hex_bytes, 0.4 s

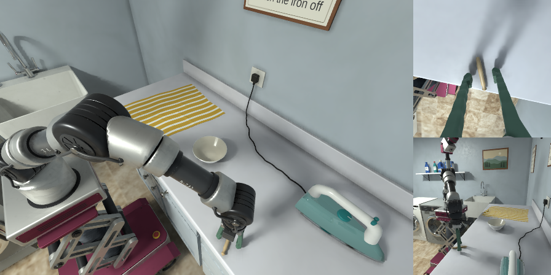R 75 681 202, 0 100 1, 90 0 -43, 51. Camera 707, 0 71 70, 100 0 0

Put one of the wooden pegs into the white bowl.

7F97F6879800800800794
